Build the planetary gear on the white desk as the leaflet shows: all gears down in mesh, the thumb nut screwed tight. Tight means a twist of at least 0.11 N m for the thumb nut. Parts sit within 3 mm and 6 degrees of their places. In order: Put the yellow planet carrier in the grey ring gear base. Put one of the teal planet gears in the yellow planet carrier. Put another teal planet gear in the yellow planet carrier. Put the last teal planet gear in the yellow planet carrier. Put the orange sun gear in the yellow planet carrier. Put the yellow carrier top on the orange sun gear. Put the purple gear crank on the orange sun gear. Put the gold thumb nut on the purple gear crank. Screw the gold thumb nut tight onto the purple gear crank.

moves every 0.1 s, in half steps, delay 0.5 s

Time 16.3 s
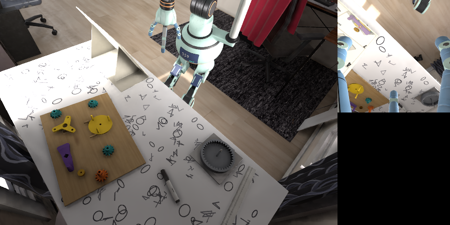C552 R510623454500600500584500446142t500418647i571541647m429541647e555521517

hold
R495498507500504500500
R485492515500508500500
R477486528498514500500
R468482541498520502500
R461476552498524502500
R455470556496526502500
R451470559496528502500
R451470559498530502500
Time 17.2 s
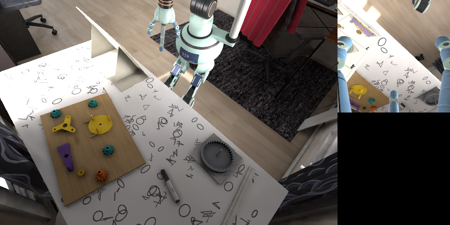C552 R508621456500600500582500442142t500418647i571541647m429541647e555520518

R451470559498530502500
R451470559498528502500
R451472559498528502500
R447472559498530502500
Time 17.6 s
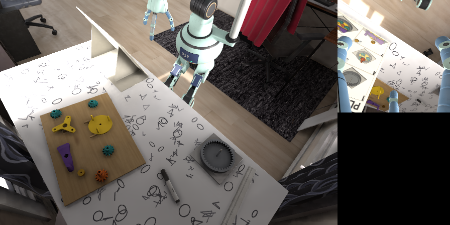C552 R499616467499600497570498428142t500418647i571541647m429541647e560520522

R447472561498530502500
R447474561498530502500
R451476555500526502500
R455476550500524504500
